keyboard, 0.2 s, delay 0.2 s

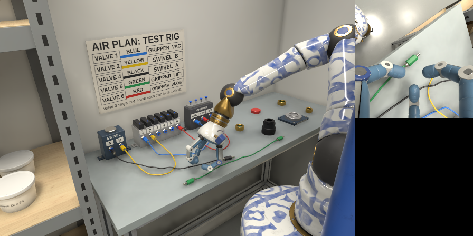R 37 476 674, -48 82 -31, -81 -29 50, 31, tips 0 -23 132, 20 12 132, -20 12 133. Base. Camera 532, -2 41 91, 100 5 0

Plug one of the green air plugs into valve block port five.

> a4 f5 s2
